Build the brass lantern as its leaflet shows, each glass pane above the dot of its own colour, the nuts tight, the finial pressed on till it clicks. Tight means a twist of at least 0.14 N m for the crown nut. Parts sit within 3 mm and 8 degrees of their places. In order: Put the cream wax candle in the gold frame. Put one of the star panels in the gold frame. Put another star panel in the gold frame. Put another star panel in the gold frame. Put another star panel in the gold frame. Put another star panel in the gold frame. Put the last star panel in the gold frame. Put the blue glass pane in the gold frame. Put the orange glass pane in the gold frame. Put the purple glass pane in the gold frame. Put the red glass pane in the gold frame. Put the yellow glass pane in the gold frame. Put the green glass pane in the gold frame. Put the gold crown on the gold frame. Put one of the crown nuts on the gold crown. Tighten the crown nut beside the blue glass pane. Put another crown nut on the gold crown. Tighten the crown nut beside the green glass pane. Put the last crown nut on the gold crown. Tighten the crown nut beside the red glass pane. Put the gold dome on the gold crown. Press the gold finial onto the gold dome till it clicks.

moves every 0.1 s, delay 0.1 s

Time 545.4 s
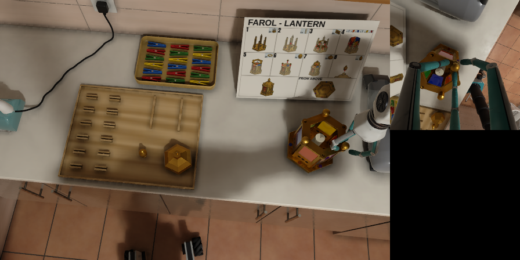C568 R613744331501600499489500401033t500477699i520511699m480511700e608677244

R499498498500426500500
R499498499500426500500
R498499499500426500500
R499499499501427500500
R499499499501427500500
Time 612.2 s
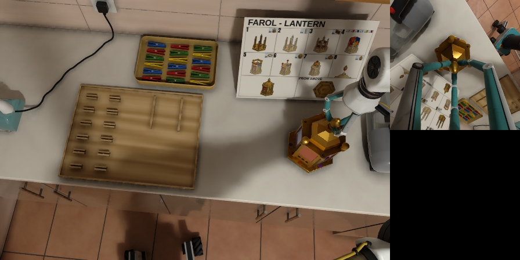C568 R595723340499600497404498473021t500482699i514506699m484507699e605679259

hold
R500500499
R499500498
R499501498
R499501498
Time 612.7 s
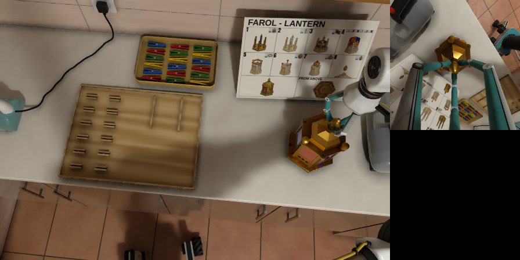C568 R596724340499600497404498473021t500482699i514506699m484507699e605679259

R499501498
R499501499
R498501499
R499501499
hold
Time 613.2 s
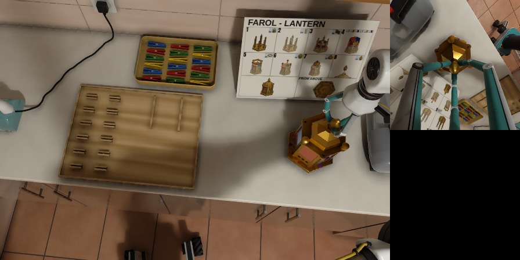C568 R596725340499600497404498473021t500482699i514506699m484507699e605679259

R499499498
hold
hold
Rt499514495i484490493m518490493
R499499498t499523491i473484487m529483486
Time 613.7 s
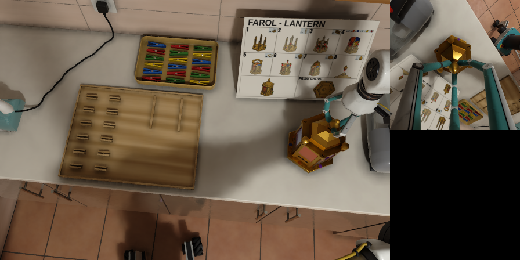C568 R596725340499600497404498473021t500482699i514506699m484507699e605679259

R499500498t499526490i469481484m533481484
hold
R498501499i470484485m531480484
R499501499m531479484
R499502498
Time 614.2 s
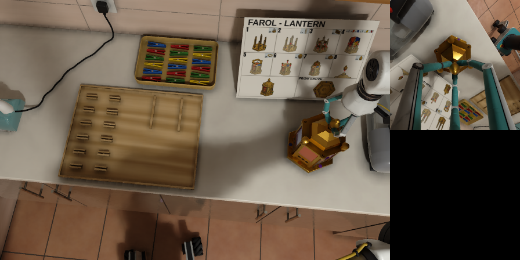C568 R596726340499600497404498473016t500485698i512504698m486507698e605679258

R499501498
R498501498
R498501498
R498502498
R499502498
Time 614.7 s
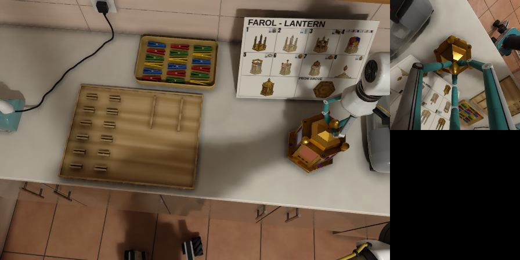C568 R596728340499600497404498473016t500485698i512504698m486507698e605680258

Rt499523491i470485485m531479484
R499501498
R499501498
R499502499
R498502499
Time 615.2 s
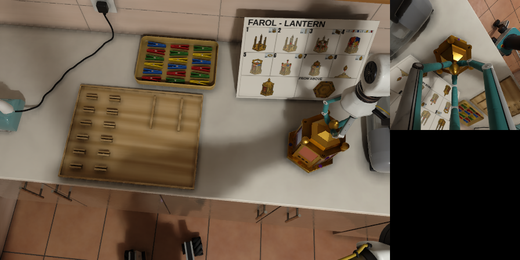C568 R596728340499600497404498473016t500485697i512504698m486507698e605680258

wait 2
R498503498t499527489i465483481m536476479
R498504498t499531486i460480477m541473475
Rt499532486i459480476m542473474
R498505499t499532486m543473474
R499506499t499532486
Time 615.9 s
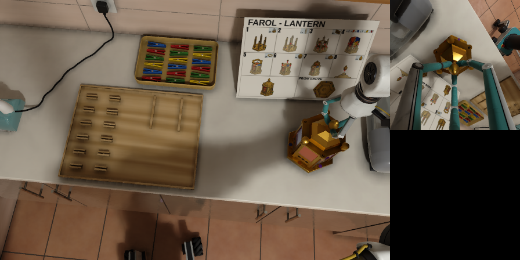C568 R596729340499600498404498473015t500485697i511504697m485506698e605680257

hold
R498507499
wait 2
R499505499t499529489i463483481m540475477
R499504499t499524492i469487486m534478482
R499502499t499520494i473489489m530480485
R498500499t499518495i476491491m527482487
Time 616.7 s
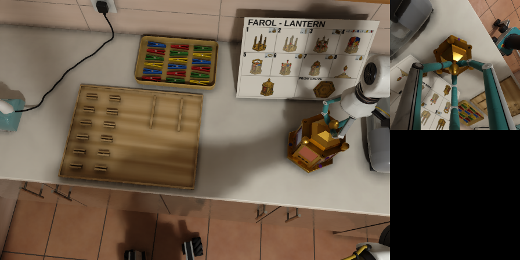C568 R596729339499600498404498473016t500485697i511504697m485506698e605680258

R499499499t499516495i478492491m525483488
R499499499t499515495i480493492m524484489
R499498498t499514496i481494493m522485490
R499497498t499514496i482494493
R499496498t499513496m521485490
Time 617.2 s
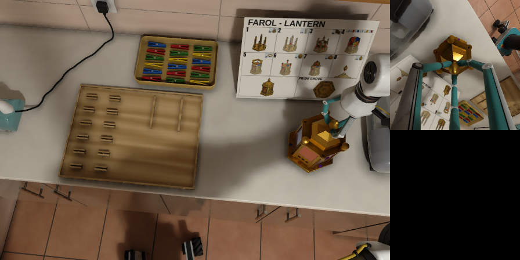C568 R596728340499600497404498473017t500484698i512504698m485506698e605680258

Rt499514496i483495494m521486491
R498496498t499514496i484495494
hold
hold
Rt499513496m520486491
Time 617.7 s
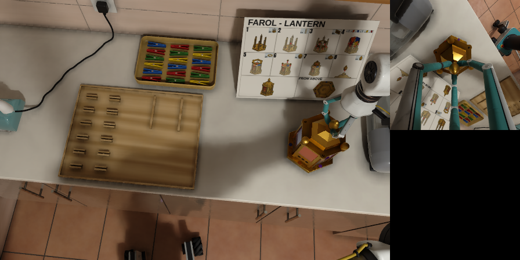C568 R596728340499600497404498473017t500484698i512505698m485506698e605680258

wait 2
R499497499
R499496499t499513496i485494494
Rt499512496
R498496499t499512496
Rt499513496
hold
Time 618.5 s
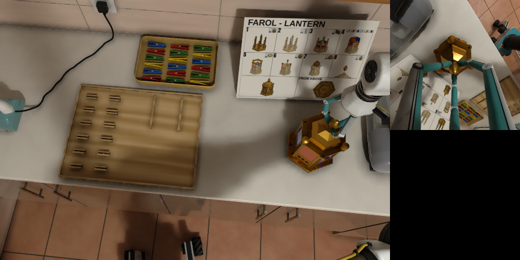C568 R596727340499600497404498473017t500484698i512505698m485506698e605680258

R499497498
hold
R499497498
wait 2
R498499499
R498500499500499500500
R498501498
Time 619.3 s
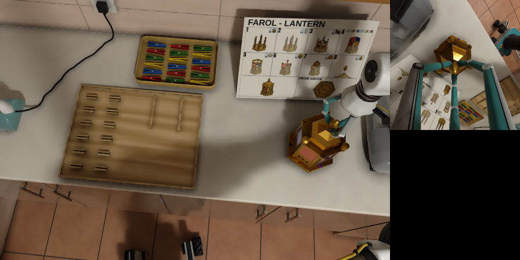C568 R596727340499600497404498473017t500484698i512505698m485506698e605680258

hold
R499500498
hold
hold
hold
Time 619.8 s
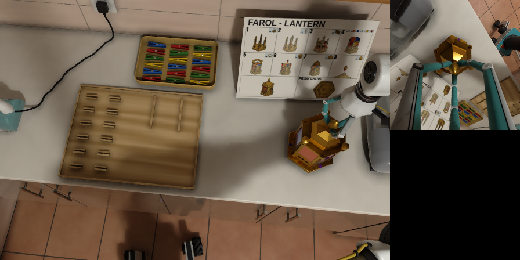C568 R596728340499600497404498472019t500483698i513505699m484507699e605680258

Rt499506498i493497498m511493496
Rt500501500i500500501m500500501
Rt500499500i501501500m499500500
Rt500499500i501501500m499501500
Rt500498500i502501499m499501499
Rt500498500i502501500m498501500
Rt500490500i510506500m493505500
Rt500490501i510508501m492506501
Ri508507501
Ri504504500
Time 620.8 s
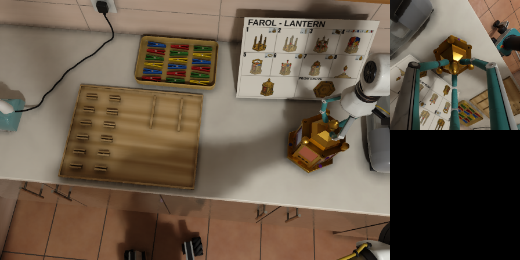C568 R596728340499600497404498472041t500472699i523512699m476513699e605680258

Rt500499500m499501500
hold
Rm500501500
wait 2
R499493498
R498486498t500499500i501501500m499501500
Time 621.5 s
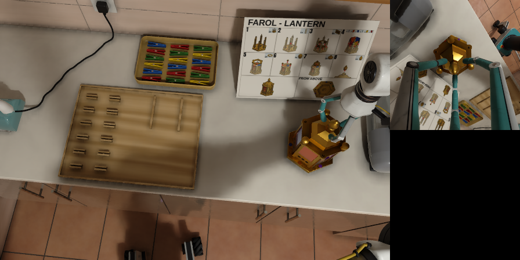C568 R596728340499600497404498472046t500471699i526515699m475515700e605680258

R498476499501500499500
R498468499t500498500i502501500m498501500
R498461498
R495460493t500497500i502501500m497501500
R486468483501501499500t500497500i503501500m497502500
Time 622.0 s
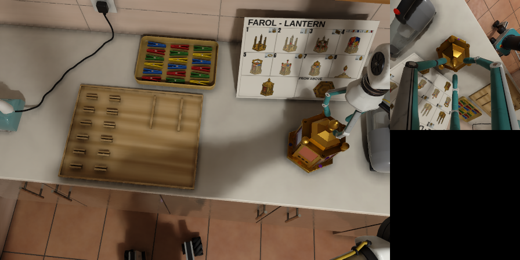C568 R596716339499600498404499472051t500468699i528516699m472516700e604679261

R477478471501502499500
R470487460500503499500t500496500i504502500m496502500
R466491455500503500500t500497500i502502500m498501500
R464494455499503501500t500494500i505503500m495503500
R463494455499503501500t500497500i502502500m498501500e507497468
